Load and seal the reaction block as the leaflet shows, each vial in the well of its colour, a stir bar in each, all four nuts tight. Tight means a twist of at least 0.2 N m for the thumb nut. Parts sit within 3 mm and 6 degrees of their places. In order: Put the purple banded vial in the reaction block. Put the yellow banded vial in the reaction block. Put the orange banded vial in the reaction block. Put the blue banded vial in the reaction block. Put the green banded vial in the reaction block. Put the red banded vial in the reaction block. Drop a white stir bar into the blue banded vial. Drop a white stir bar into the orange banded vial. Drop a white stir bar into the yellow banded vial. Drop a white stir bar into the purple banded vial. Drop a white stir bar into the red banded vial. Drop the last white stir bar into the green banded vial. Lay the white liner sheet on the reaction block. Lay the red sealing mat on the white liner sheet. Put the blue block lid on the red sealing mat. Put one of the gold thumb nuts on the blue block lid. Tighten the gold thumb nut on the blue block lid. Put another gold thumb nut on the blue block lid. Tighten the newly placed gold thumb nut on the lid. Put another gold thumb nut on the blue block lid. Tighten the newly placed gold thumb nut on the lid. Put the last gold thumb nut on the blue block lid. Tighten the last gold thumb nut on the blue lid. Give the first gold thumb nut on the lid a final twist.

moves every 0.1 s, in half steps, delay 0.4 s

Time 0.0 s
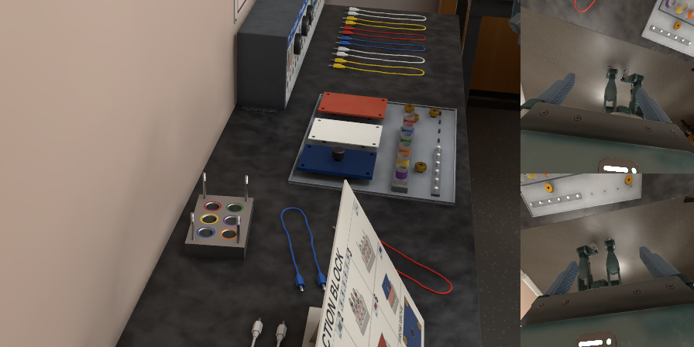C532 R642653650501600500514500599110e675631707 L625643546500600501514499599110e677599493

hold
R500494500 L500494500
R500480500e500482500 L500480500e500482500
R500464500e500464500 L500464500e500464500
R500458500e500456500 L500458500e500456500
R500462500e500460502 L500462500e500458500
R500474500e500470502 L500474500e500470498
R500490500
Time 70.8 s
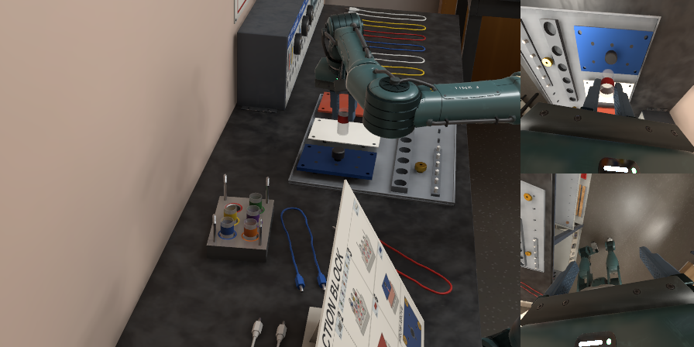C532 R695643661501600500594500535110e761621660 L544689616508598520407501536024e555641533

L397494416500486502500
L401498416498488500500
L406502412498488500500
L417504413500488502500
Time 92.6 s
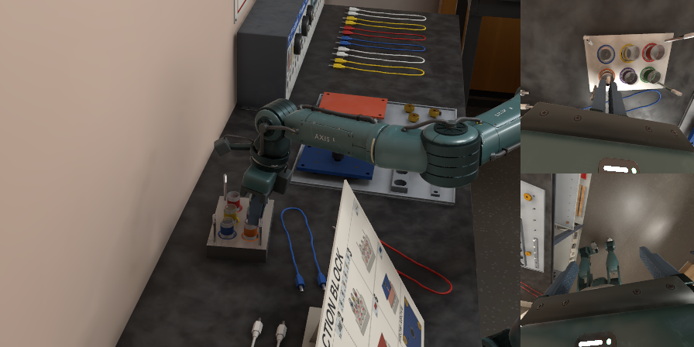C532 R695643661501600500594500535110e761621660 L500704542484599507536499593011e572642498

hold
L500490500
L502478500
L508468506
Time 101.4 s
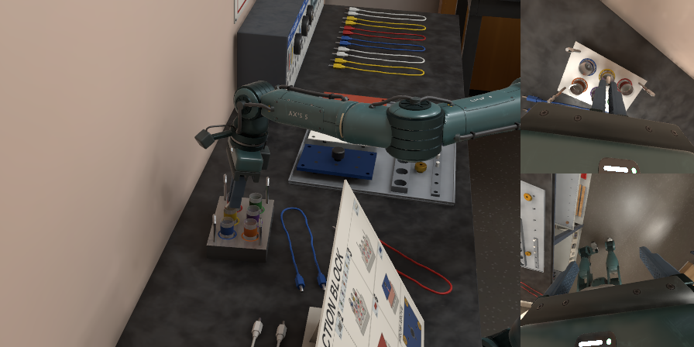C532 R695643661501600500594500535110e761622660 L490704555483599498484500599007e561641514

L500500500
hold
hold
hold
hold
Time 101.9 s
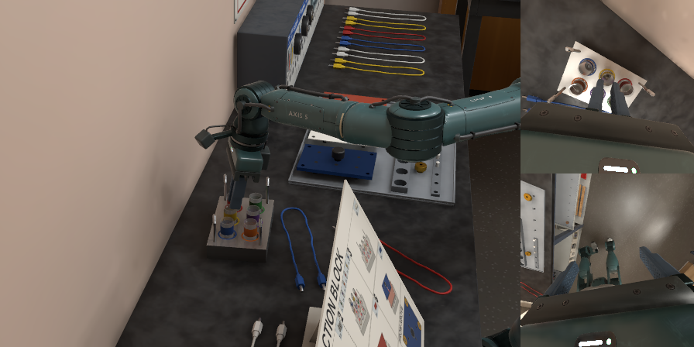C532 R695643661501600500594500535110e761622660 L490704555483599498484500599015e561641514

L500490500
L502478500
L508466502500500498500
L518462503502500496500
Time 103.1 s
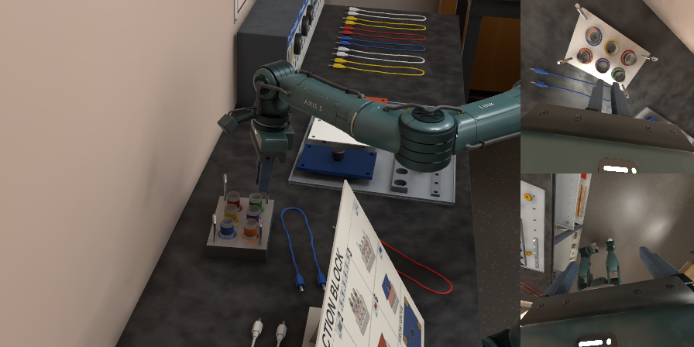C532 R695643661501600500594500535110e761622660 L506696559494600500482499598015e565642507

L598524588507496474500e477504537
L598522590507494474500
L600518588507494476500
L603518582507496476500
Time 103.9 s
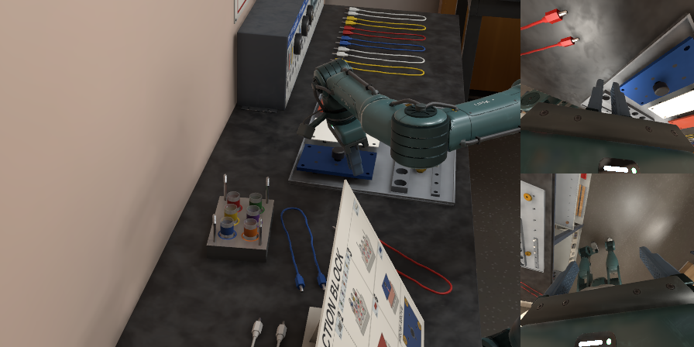C532 R695643661501600500594500535110e761622660 L553702587530595508475500597015e562642512

L584508557506496488500
L568506545504498490500
L545504530504498492500
L529502519
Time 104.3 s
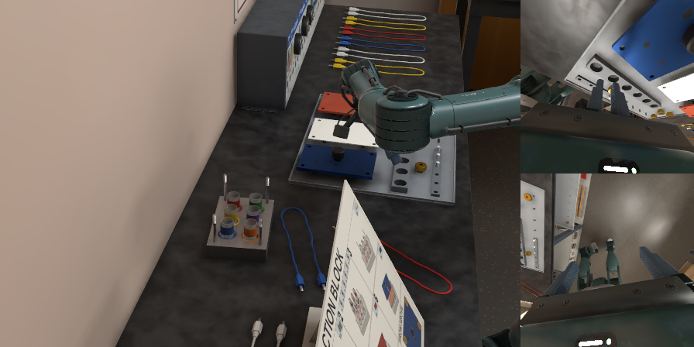C532 R695643661501600500594500535110e761622660 L576705604544589512472500596015e557642523

L512502508
hold
L500500500
hold
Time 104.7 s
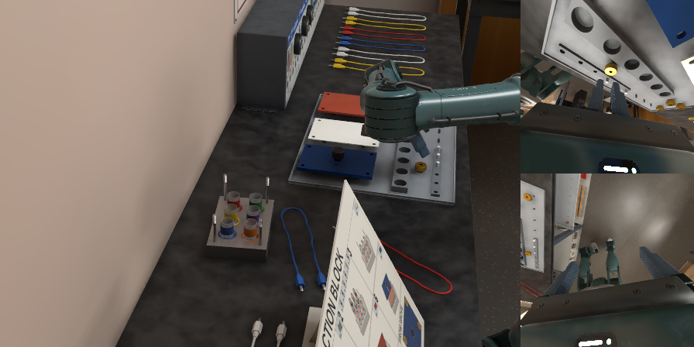C532 R695643661501600500594500535110e761622660 L591707614550585515471500596015e555643532

hold
L506504502
L514510505
L524516509
L532522511500500498500e495498526
L530526511
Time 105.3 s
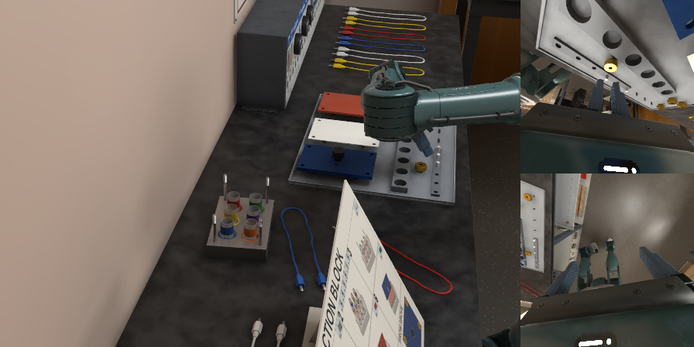C532 R695643661501600500594500535110e761622660 L592707615550585516470500595015e555643533

L524528509
L516526503
L510516502
L506508502
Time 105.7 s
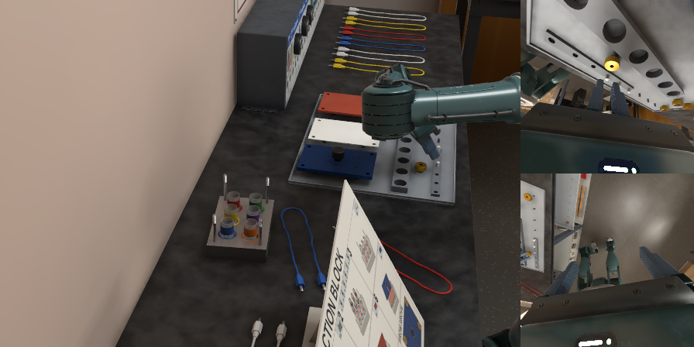C532 R695643661501600500594500535110e761621660 L597710616551585516470500596015e554643537

hold
hold
L500500500500500500491
hold
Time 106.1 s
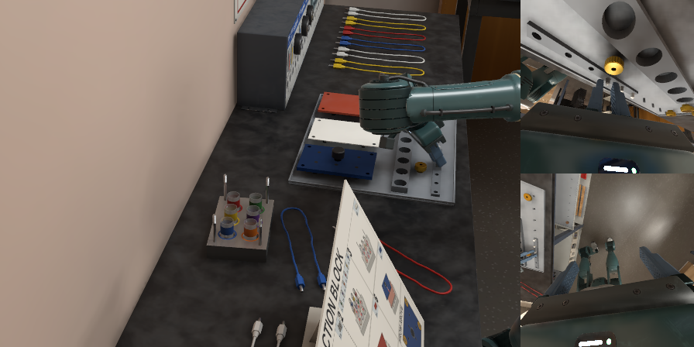C532 R695643661501600500594500535110e761621660 L601715618551585516470500595015e554644540

hold
hold
hold
hold
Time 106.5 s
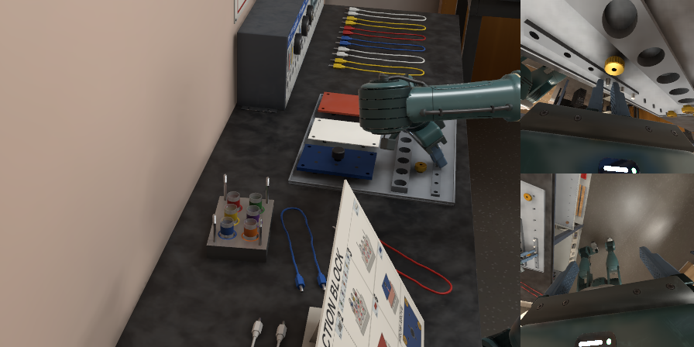C532 R695643661501600500594500535110e761621660 L602716618551585516470500595010e554644541

L500490500
L498478500
L494466496500500502500
L486458491498500506500
L463454479496498510500
L437456464495498514500
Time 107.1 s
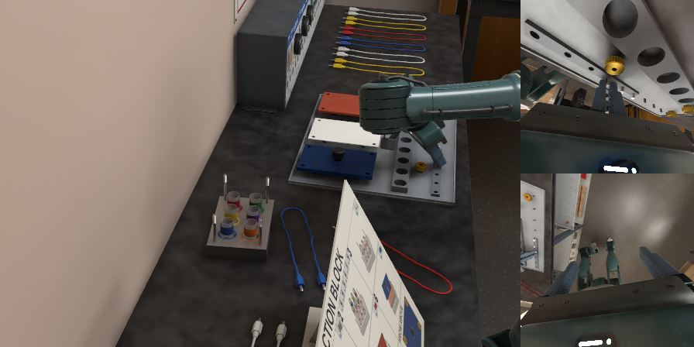C532 R695643661501600500594500535110e761621660 L602715618551585516470500595007e554644541

L412460449495498518500
L400468438493496520500
L393474432491496524500e521502433
L389476430491496526500e524508441
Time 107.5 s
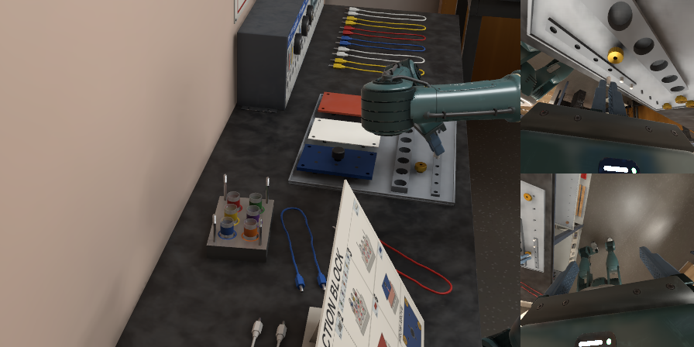C532 R695643661501600500594500535110e761621660 L598707615547587515470500595007e554642536

L389480430491496526500e524508449
L387484426489496526500e524504455
L387486424489496526500e521504463
L389488424489496526500e519504467
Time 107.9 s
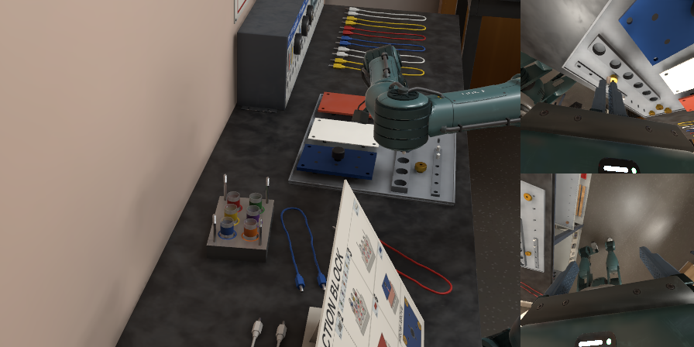C532 R695643661501600500594500535110e761622660 L577699603533594512467499594007e558641521

L389490424489496524500e519508469
L391492424489496524500
L389492424489496522500
L387492426491498520500
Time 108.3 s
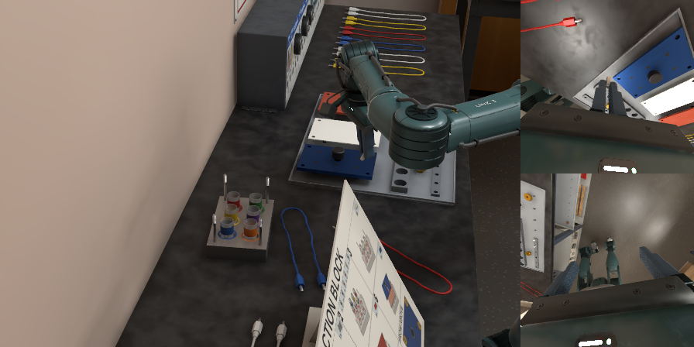C532 R695642661501600500594500535110e761621660 L553695587515599507464499593007e563643510

L389494432493498518500
L396496440493498516500
L410498449495498514500e492502512
L426498463496500510500
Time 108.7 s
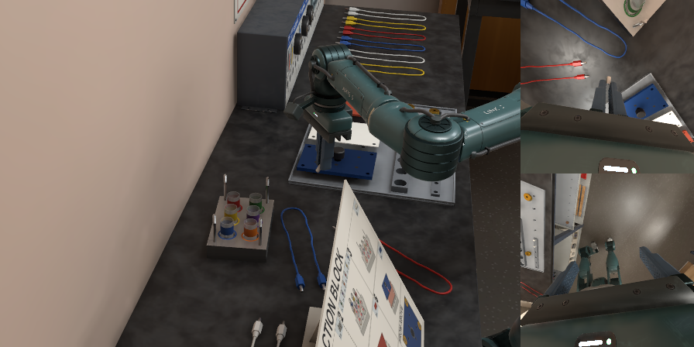C532 R695643661501600500594500535110e761622660 L530693571498600500461500592007e566643505

L449498476496500506500
L471498485
L488500494
L496500498500500502500
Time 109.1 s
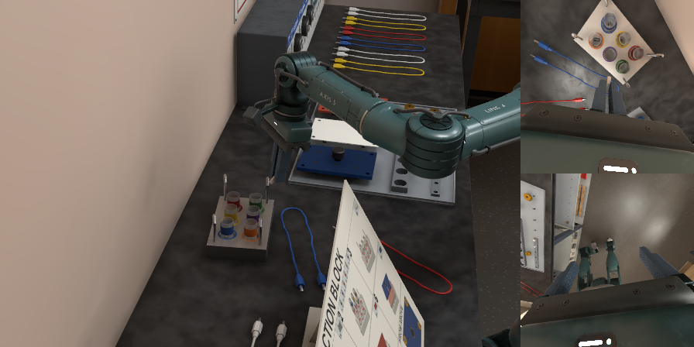C532 R695643661501600500594500535110e761622660 L508692558487599495459499591007e566643505

hold
hold
hold
L498508500
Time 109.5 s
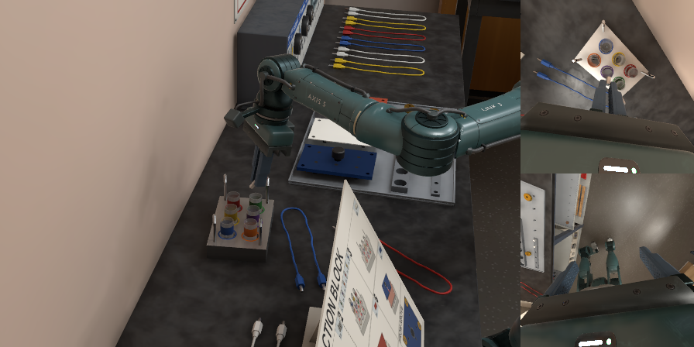C532 R695643661501600500594500535110e761622660 L501691554485599494459500591007e565643507

L498516500
L500528502
L502540502
L500542502
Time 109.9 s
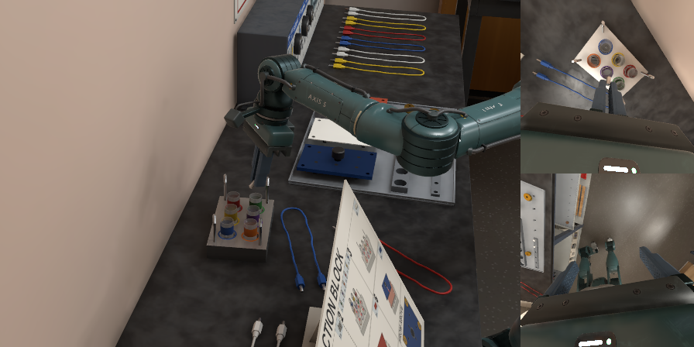C532 R695643661501600500594500535110e761622660 L501691554484599494460499591007e565643507

L500538500
L500528500
L500518500
hold
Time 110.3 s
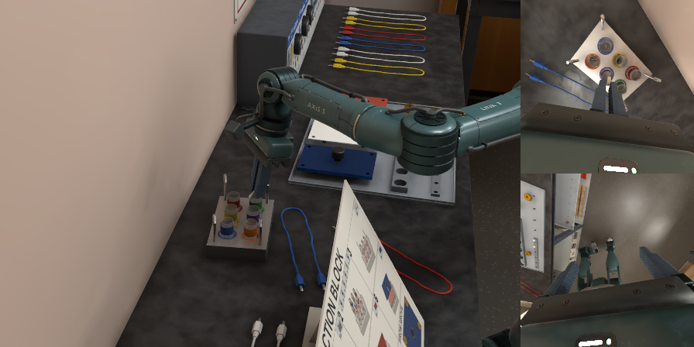C532 R695643661501600500594500535110e761622660 L501698554484599493459500591007e565642507

L500502500
hold
hold
L500500500500500500508
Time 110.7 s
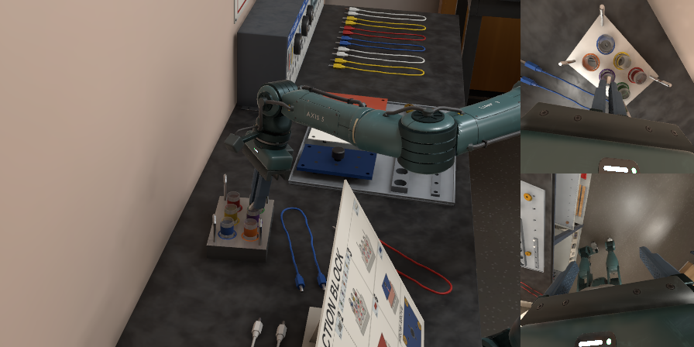C532 R695643661501600500594500535110e761622660 L501704554484599493459500591007e565642507

hold
hold
hold
hold
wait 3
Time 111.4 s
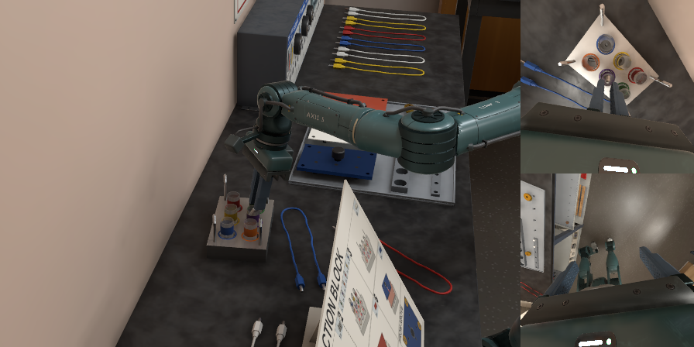C532 R695643661501600500594500535110e761622660 L501704554484599494459499591015e565642507

hold
hold
L500488500
L502476500
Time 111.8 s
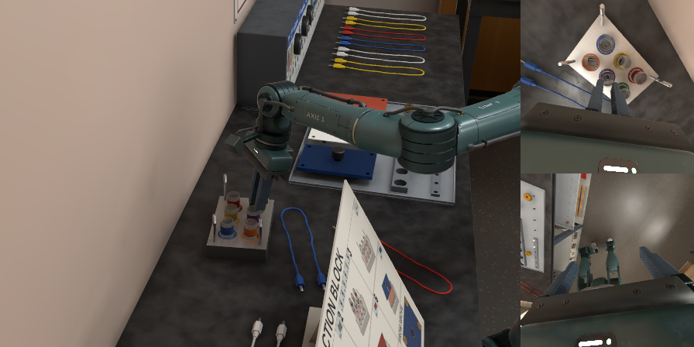C532 R695643661501600500594500535110e761622660 L501704554484599494459500591015e565642507

L510468506502498498500
L523464515504498494500
L551474534506498488500
L580488555507496482500e500508502
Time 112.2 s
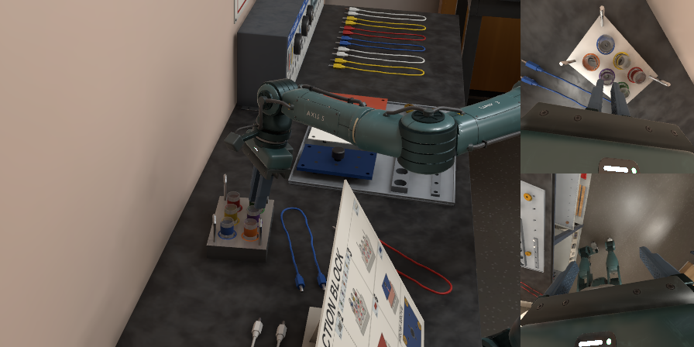C532 R695643661501600500594500535110e761622660 L501702554484599494459499591015e565642507

L599496570509494478500e498512504
L609500578511494478500
L615506582511496478500
L615510586509496478500
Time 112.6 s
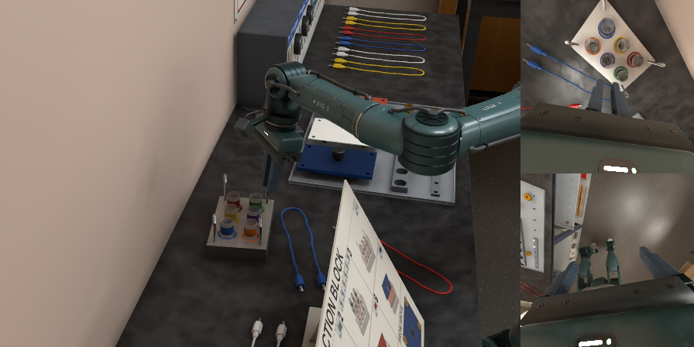C532 R695643661501600500594500535110e761622660 L509696560491600497458499591015e565642506

L609516588509496480500
L606524590511496482500
L606530588511496480500
L607532586511496480500
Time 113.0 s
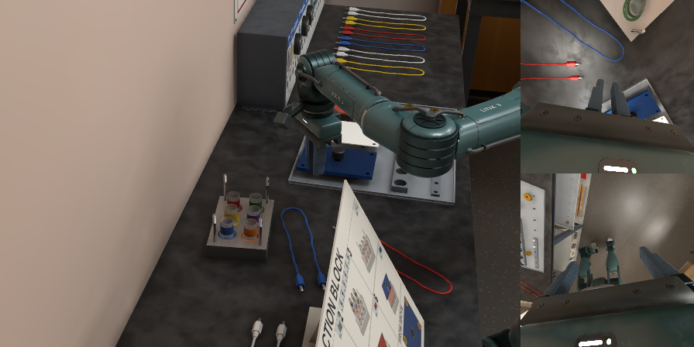C532 R695643661501600500594500535110e761622660 L532696576506600504455499589015e565643507

L611530582511496480500
L615522578511496480500
L615516576513494477500
L613514572515494475500
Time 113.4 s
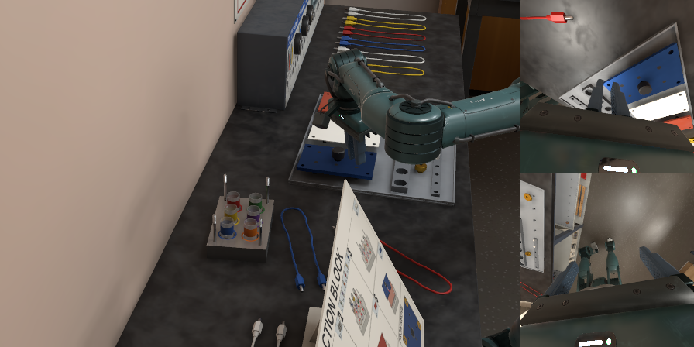C532 R695643661501600500594500535110e761622660 L555701595520597511452500588015e561642514

L598510560513494475500
L580506549511496480500
L555504536509496486500e493498528
L533502521508498492500
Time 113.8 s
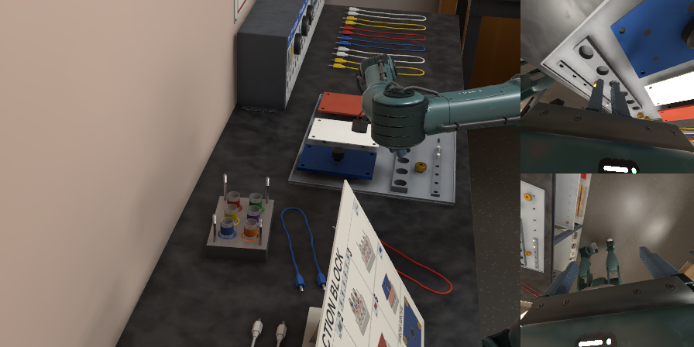C532 R695643661501600500594500535110e761622660 L579706612533592520449500586015e557642525

L514500509
L506502502502500498500
hold
hold
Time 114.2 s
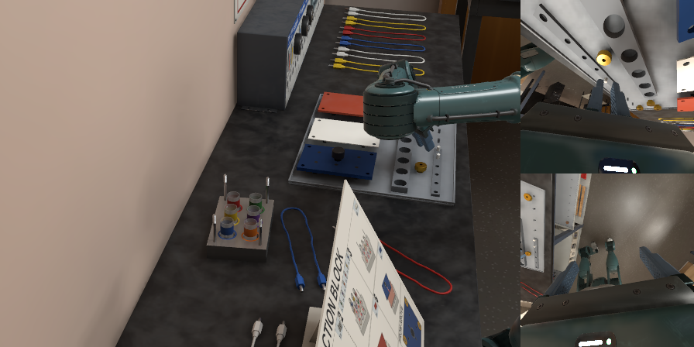C532 R695643661501600500594500535110e761621660 L594707621544586527446500584015e555643534

hold
L504504504
L512508510
L523516515
L531522519
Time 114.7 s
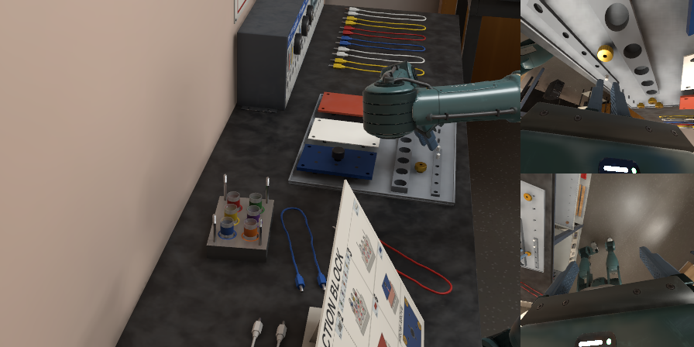C532 R695643661501600500594500535110e761621660 L595707622545585529446500584015e555642534

L529526517e495502536
L523528513
L514522509
L508516506
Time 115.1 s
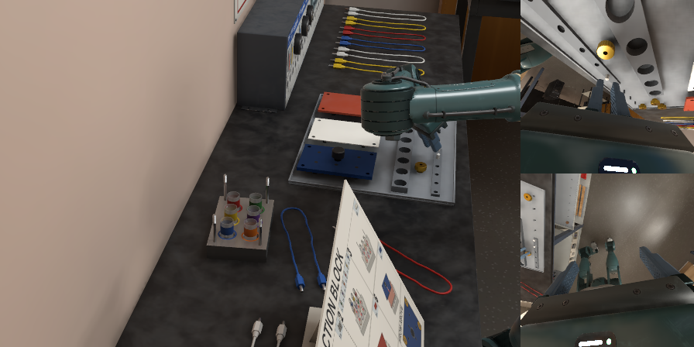C532 R695643661501600500594500535110e761621660 L599710624545585529447500584015e554643538

L504510504
hold
hold
L500498500500500500492
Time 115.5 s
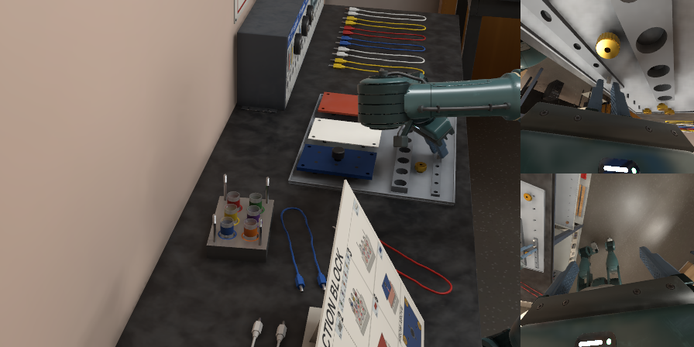C532 R695643661501600500594500535110e761621660 L603715627545585529446500584015e553644544

hold
L500500500
hold
hold
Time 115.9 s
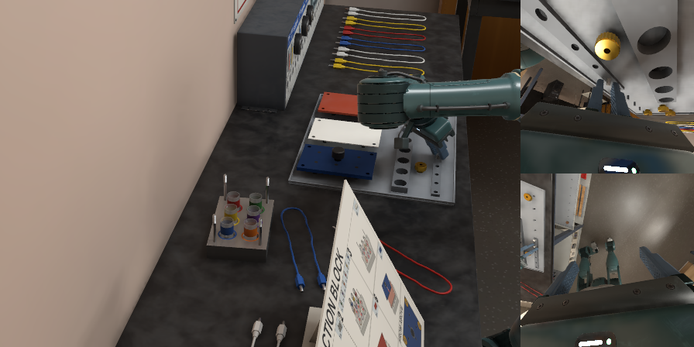C532 R695643661501600500594500535110e761621660 L604716627545585529446500584015e553644545

L500500500500500500497
hold
hold
L500490500
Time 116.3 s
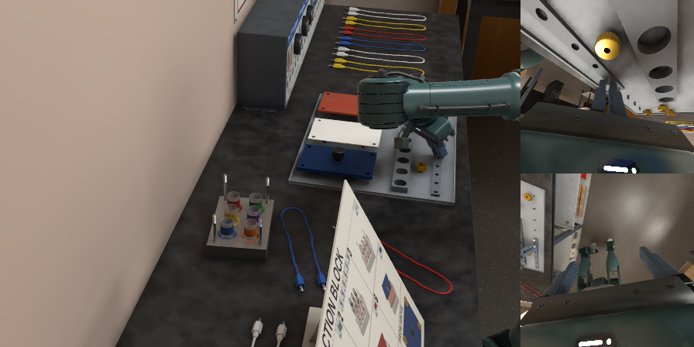C532 R695643661501600500594500535110e761621660 L604716627545585529447500584007e553644545

L498476498
L492462496498500502500
L482454491
L453454476494498506500
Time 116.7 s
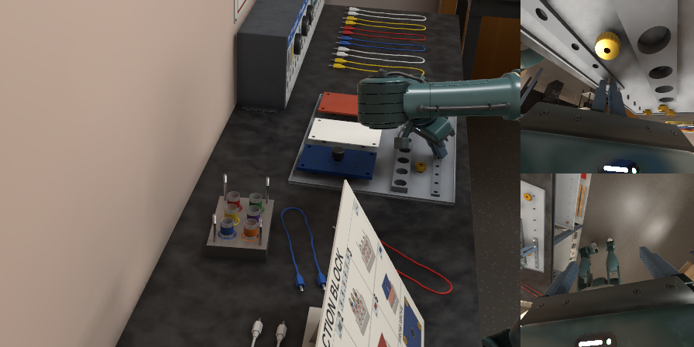C532 R695643661501600500594500535110e761621660 L604716627545585529447500584006e553644545

L424456461492498512500
L402460448491498516500
L390466440489496518500
L383472436487496519500
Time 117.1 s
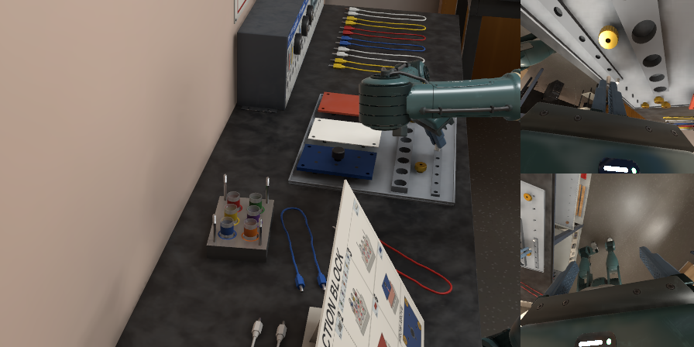C532 R695643661501600500594500535110e761621660 L600707625544586528446500584006e554643541

L379474435485496521500
L379478433483496523500e513506463
L377480433483496525500e511508472
L375482433483496525500e511506480
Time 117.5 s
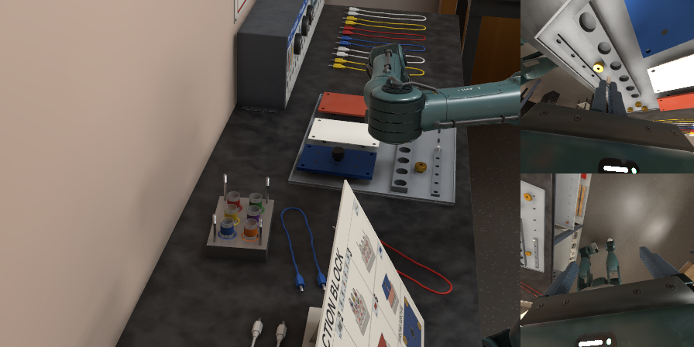C532 R695643661501600500594500535110e761621660 L579699614532592522444499583006e556641528

L375482431483496525500e507502486
L377486433483496523500e506500492
L377488433483496521500e504500498
L375492433483496521500e500498504
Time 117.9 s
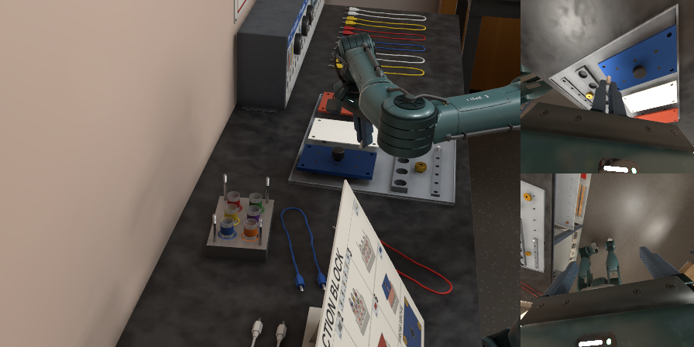C532 R695643661501600500594500535110e761622660 L553694599516598512442499581006e559642519

L375496435485496521500e496498510
L378500439487498519500e493498516
L380504441489498514500
L398506452490498512500
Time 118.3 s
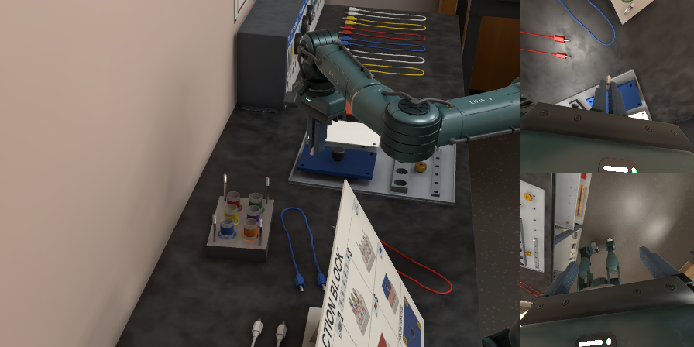C532 R695643661501600500594500535110e761622660 L527690584501600501439500579006e560642517

L419506463492498510500
L443504476
L465502485
L482502493
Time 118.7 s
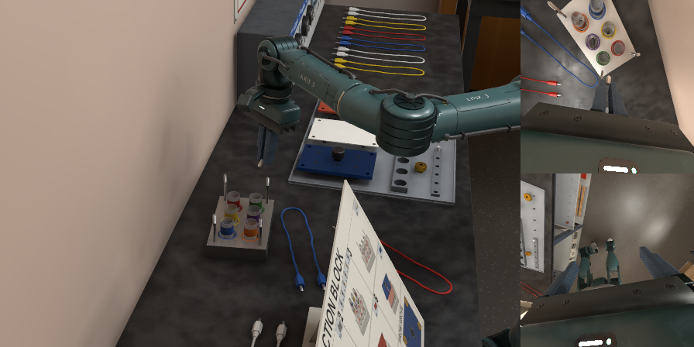C532 R695643661501600500594500535110e761622660 L502691571491599493437500578006e559642520

hold
hold
hold
hold
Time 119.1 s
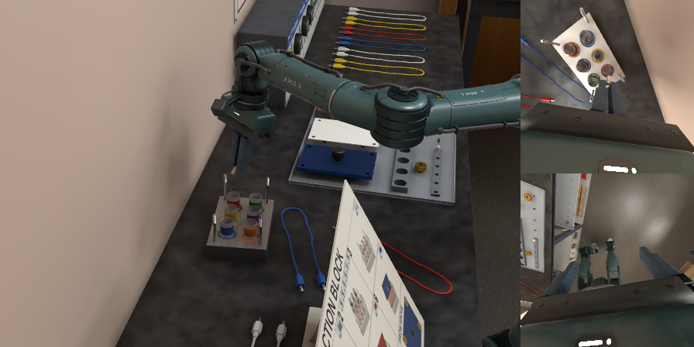C532 R695643661501600500594500535110e761622660 L491691567488599490437500577006e557641525

L500506500
L500516500
L498530502
L498540502
L498540502
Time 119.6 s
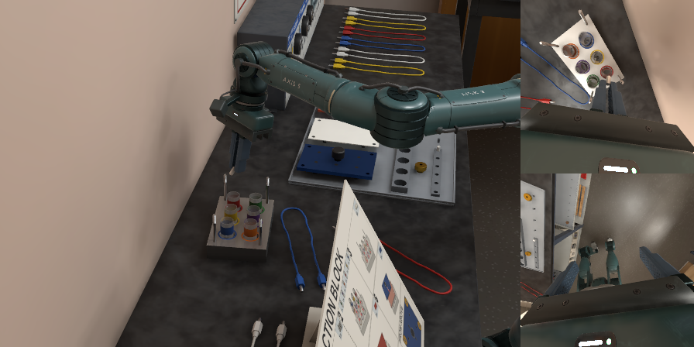C532 R695643661501600500594500535110e761622660 L491691567487599490437499578006e557641525

L500536500
L500528500
L500518500
L500508500
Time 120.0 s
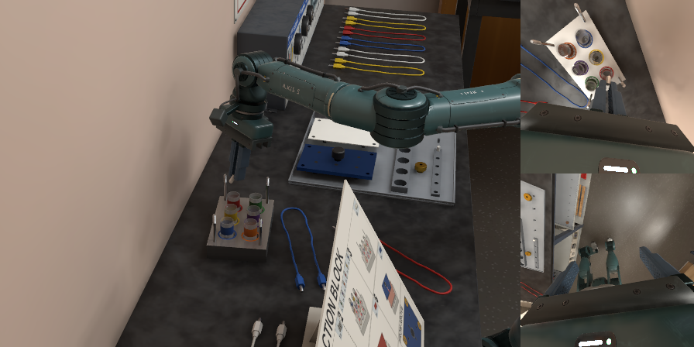C532 R695643661501600500594500535110e761622660 L491697567487599490437500578006e557641525

hold
hold
L500500500500500500508
hold
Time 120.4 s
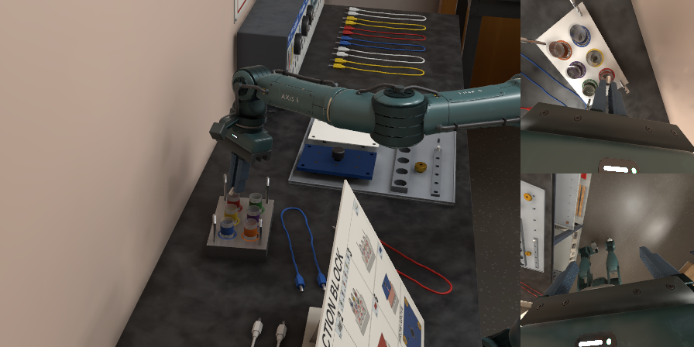C532 R695643661501600500594500535110e761622660 L491703567487599490437499578006e557642526

hold
hold
hold
hold
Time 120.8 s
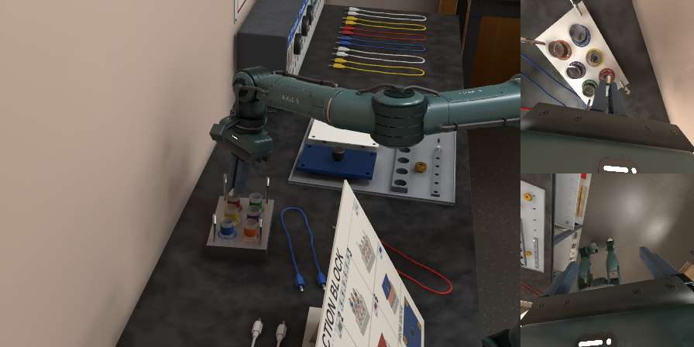C532 R695643661501600500594500535110e761622660 L491704567487599490437499578010e557642526

hold
L500490500
L502478500
L506464504
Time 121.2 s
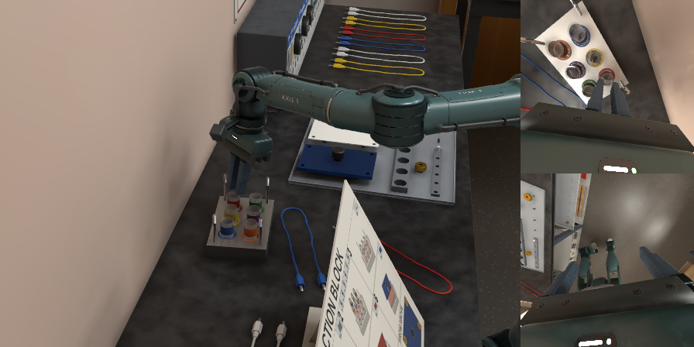C532 R695643661501600500594500535110e761622660 L491704567487599490437499578014e557642526

L517456513504502496500
L541460532508502492500
L568468551510502488500
L589474567511502486500
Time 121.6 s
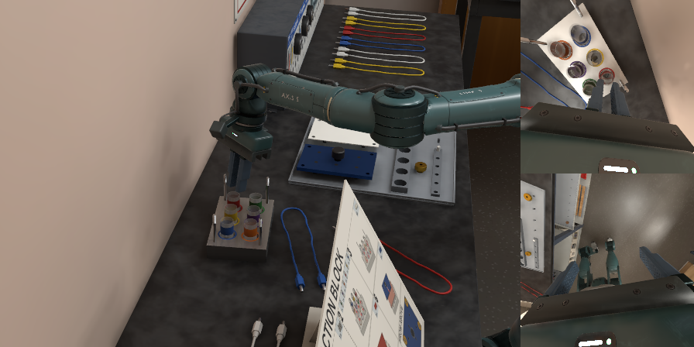C532 R695643661501600500594500535110e761622660 L491702567487599490437499578014e557642525

L603478576513504483500
L611486580513504481500
L613498578511504482500
L613514572511502484500
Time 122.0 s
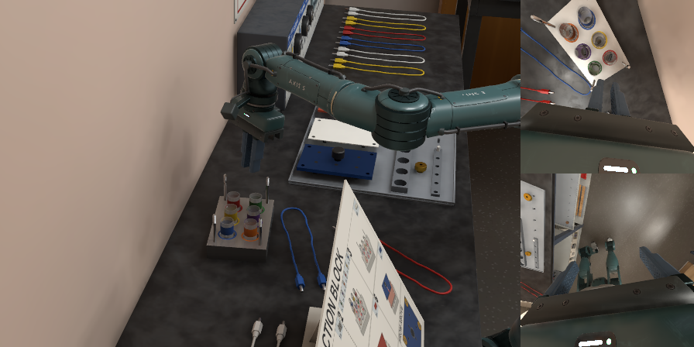C532 R695643661501600500594500535110e761622660 L499693574492600495438499578014e557641523

L619532565511502484500
L618542559511502482500
L618544557511504482500
L618538559511504482500
